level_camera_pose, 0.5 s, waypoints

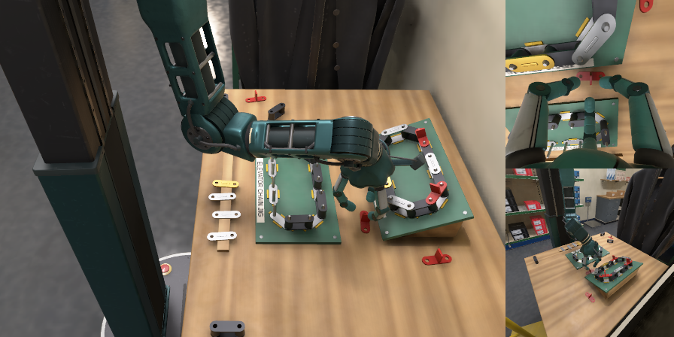R 234 699 598, 14 99 -2, -59 7 -81, 35, tips 0 -26 152, 23 13 152, -22 13 152. Base. Camera 752, 0 70 71, 100 -1 0
R559675400514599498441507419035t500500500i500500500m500500500 B500500500

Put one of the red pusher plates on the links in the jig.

R559677400514599498441507419035
